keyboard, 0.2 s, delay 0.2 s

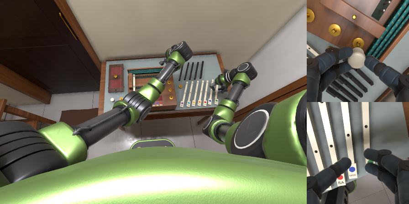R 423 814 404, 9 100 -2, 96 -9 -25, 18, tips 0 -18 145, 12 17 146, -12 17 147. L 104 735 515, 0 100 0, -49 0 87, 15, tips 0 17 144, 12 -16 146, -12 -15 146. Base. Camera 918, 0 93 36, 100 0 0

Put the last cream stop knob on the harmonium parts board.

L> x15
